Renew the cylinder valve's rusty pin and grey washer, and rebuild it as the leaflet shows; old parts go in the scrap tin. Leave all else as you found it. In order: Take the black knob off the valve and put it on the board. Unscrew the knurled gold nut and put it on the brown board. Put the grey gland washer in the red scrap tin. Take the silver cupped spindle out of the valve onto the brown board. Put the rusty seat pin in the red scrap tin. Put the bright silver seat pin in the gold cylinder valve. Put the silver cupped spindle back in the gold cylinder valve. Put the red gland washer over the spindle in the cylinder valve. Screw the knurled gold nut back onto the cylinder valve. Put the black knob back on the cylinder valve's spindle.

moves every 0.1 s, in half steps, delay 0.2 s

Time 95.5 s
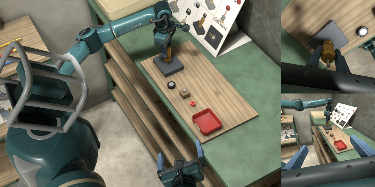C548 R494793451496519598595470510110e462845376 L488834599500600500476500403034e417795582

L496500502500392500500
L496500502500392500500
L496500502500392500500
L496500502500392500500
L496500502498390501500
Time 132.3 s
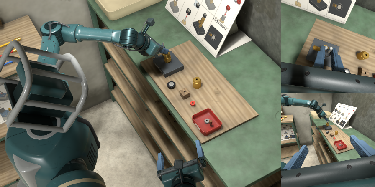C548 R494793451496519598595470510110e462845376 L488827598557572540557500418017e384789589

L502504505
L501508502
L500510500
L500514500
L500512500
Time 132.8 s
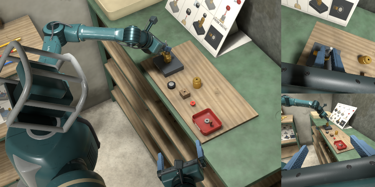C548 R494793451496519598595470510110e462845376 L490829600557572540557500418017e384789589

L500510500
hold
hold
hold
L500502500500500500515
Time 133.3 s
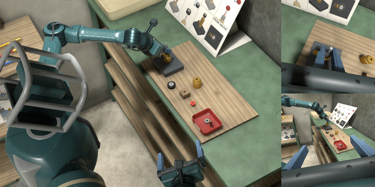C548 R494793451496519598595470510110e462845376 L490831600557572540557500418017e384790589

L500502500500500500512
hold
hold
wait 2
L487488490
L477478477500500500511
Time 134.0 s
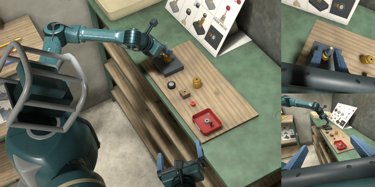C548 R494793451496519598595470510110e462845376 L490831601557572540557500418029e384790589

L475476454500504500500
L487488431500506500500e498492501
L506506414500510500500e518500501
L522518405500512500500e538510501
L527526403498512501500e552514499
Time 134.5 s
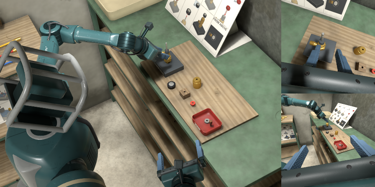C548 R494793451496519598595470510110e462845376 L486828587559571538554500416040e383789589

L527528403498512501500e559514496
L527526403500512500500
L527526398500514500500
L528528400500514500500
L529528402500514500500
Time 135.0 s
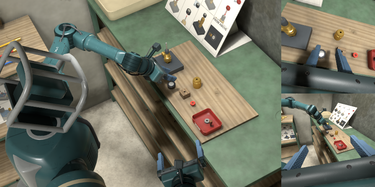C548 R494793451496519598595470510110e462845376 L494835561563572531544500410040e398793588

L530528408500512500500
L530530419498512501500e565522474
L530530450500510500500e546514480
L527528482500508500500
L516520497
